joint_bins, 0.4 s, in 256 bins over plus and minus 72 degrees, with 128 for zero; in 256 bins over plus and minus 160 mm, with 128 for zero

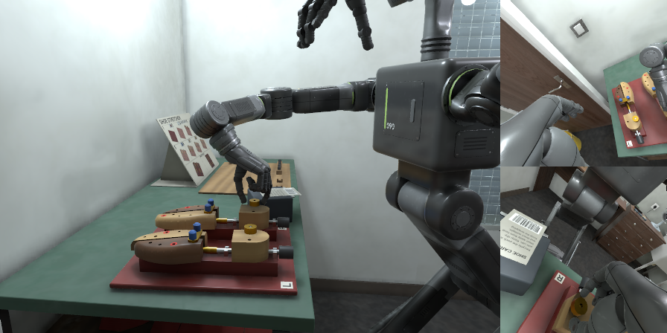R joints 88 4 -94 53 122 -101 -116, 456 2 106, 0 0 -100, -97 23 0, 20, tips 15 22 124, 15 72 126, 6 43 74, -10 40 66, -22 39 60. L joints 135 56 -81 117 98 -104 67, 358 225 445, 0 0 -100, -100 -10 0, 96, tips 15 12 123, 21 -106 124, 4 -106 125, -13 -107 122, -28 -104 102. Torso joints 299. Base. Camera 589 769 361, -15 -96 -22, -99 16 0

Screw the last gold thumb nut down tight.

127 130 129 130 129 131 134 26 128 132 128 128 124 128 128 128 128 128 128 128 128 128 128 128 128 128 128 128 128 128 255 128 128 128 128 128 128 128 128 128 128 128 128 128 128 128 128 128 128 128
